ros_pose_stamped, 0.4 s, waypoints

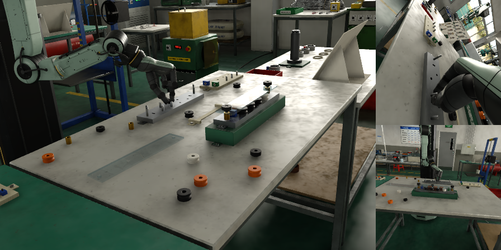R 458 261 37, 35 -1 -94, 34 93 12, 0, tips 20 44 148, 22 67 151, 8 54 76, -14 52 67. Base. Camera 1359 -638 435, -63 69 -37, 75 65 -6
pose: {position: {x: 0.4576, y: 0.2614, z: 0.0368}, orientation: {x: 0.182, y: 0.967, z: 0.027, w: 0.176}}
gripper: {position: 0.0000}
thumb: {thumb_x: 0.0199, thumb_y: 0.0444, thumb_z: 0.1480}
index: {index_x: 0.0221, index_y: 0.0667, index_z: 0.1506}
middle: {middle_x: 0.0080, middle_y: 0.0544, middle_z: 0.0760}
ring: {ring_x: -0.0143, ring_y: 0.0516, ring_z: 0.0670}
base: {forward: 0.0000, left: 0.0000, turn_left: 0.000}

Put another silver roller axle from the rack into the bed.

pose: {position: {x: 0.4576, y: 0.2613, z: 0.0391}, orientation: {x: 0.182, y: 0.967, z: 0.028, w: 0.176}}
thumb: {thumb_x: 0.0196, thumb_y: 0.0424, thumb_z: 0.1481}
index: {index_x: 0.0225, index_y: 0.0684, index_z: 0.1505}
middle: {middle_x: 0.0079, middle_y: 0.0536, middle_z: 0.0764}
ring: {ring_x: -0.0143, ring_y: 0.0516, ring_z: 0.0669}
base: {forward: -0.0001, left: 0.0000, turn_left: 0.000}
